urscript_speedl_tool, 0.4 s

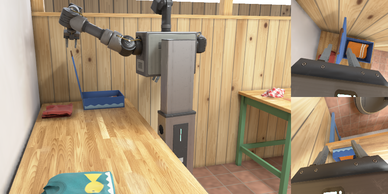R 80 403 2246, -41 91 -7, 25 4 -97, 72. L -551 109 2039, -20 86 46, 96 9 25, 47. Base. Camera 590, 0 24 97, 100 0 0

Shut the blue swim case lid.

speedl(in_tool([0.000, 0.000, 0.000, 0.00, 0.00, 0.00]), a=5) # right
rq_move(94) # right
speedl(in_tool([0.001, 0.000, 0.050, 0.00, 0.00, 0.00]), a=5) # left
rq_move(162) # left
set_base([0.000, 0.000, 0.000])
